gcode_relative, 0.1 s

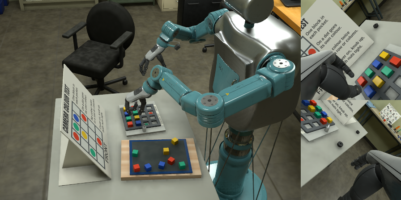R 353 -323 78, -11 0 -99, 99 0 -11, 96, tips 15 -12 123, 21 106 124, 4 106 125. L 539 -11 86, 0 0 -100, -98 22 0, 14, tips 15 -27 124, 15 -67 126, 6 -44 73. Base. Camera 837 1112 1024, -25 -76 -60, -95 30 2

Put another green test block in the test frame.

T2 G91 G1 X4.4 Y21.9 Z-0.5 A0.2 B0.4 C-1.7 S13.3
